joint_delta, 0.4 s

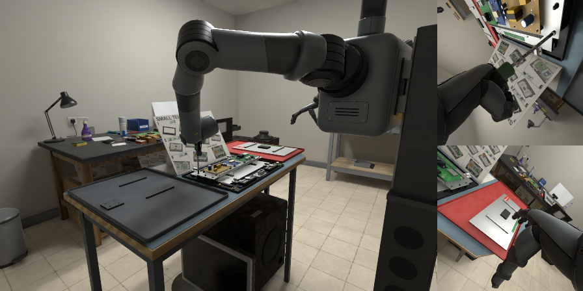R joints 80 120 -103 114 109 -28 -13, 469 -515 183, 0 0 -100, 98 21 0, 96, tips 17 -26 116, 31 121 114, 6 122 115, -20 122 111. L joints 82 73 -118 101 -56 -30 63, 659 208 172, 95 24 -19, -19 95 25, 0, tips 23 -35 94, 25 -44 67, 6 -38 65, -13 -36 59. Torso joints 730. Base. Camera -164 804 370, 70 -68 -22, -70 -72 -1

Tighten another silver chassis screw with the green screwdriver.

R504502504498504490498500t500497498i500500501m500500500r500500500 L549494505425045562923500t500499500i500498497m500499494r500499500 T494 B500500500
